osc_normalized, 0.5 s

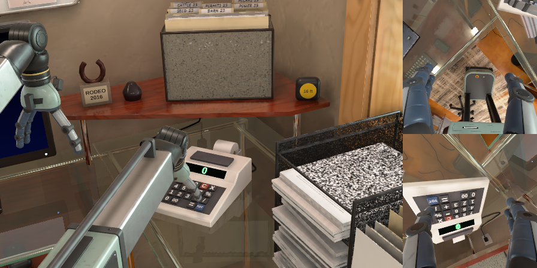R 839 -19 94, 50 30 -81, -6 95 31, 126, tips 0 -75 146, 12 74 147, -12 74 147. L 646 179 285, 0 0 -100, 0 -100 0, 126, tips 0 75 145, 12 -74 147, -12 -74 147. Camera -206 -553 813, 83 35 -44, 37 -93 -5

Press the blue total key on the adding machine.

[0.043, 0.002, -0.163, 0.000, 0.000, 0.000, -1.00, 0.000, 0.000, 0.000, 0.000, 0.000, 0.000, 0.000, 0.000, 0.000, 0.000, 0.000, 0.000, 0.000, 0.000, 0.000, -1.00, 0.000, 0.000, 0.000, 0.000, 0.000, 0.000, 0.000, 0.000, 0.000]
